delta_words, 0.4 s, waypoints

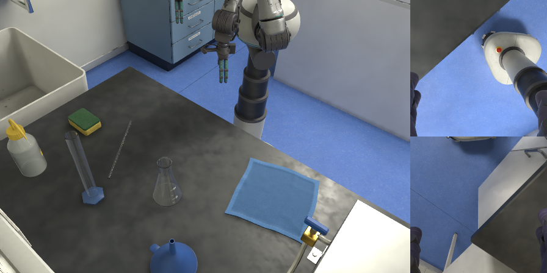R -78 584 1163, 0 100 0, 10 0 -99, 83, tips 0 -50 96, 8 49 97, -8 49 97. L 72 660 930, 0 100 0, -10 0 99, 83, tips 0 50 96, 8 -49 97, -8 -49 97. Camera 826, 2 72 69, 100 -3 0

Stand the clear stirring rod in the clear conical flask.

R down 35 L down 35
